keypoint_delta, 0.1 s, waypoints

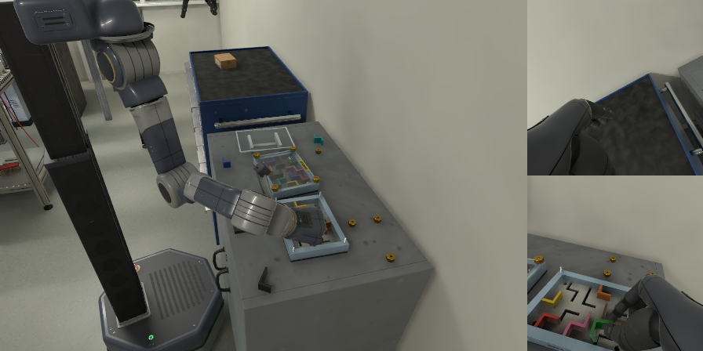R 91 579 562, -1 88 47, 99 -5 12, 0, tips 15 39 124, 16 55 126, 6 45 64, -10 42 57, -22 41 52. L -233 260 1324, 0 100 0, -90 0 -45, 96, tips 15 12 123, 21 -106 124, 4 -106 125, -13 -107 122, -28 -104 102. Base. Camera 643, 0 60 80, 100 0 0

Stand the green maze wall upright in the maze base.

R500509503499502497499502497t501507498i501493498m500500500r500499501l501499500 L500500500500500501500500501 B500500500
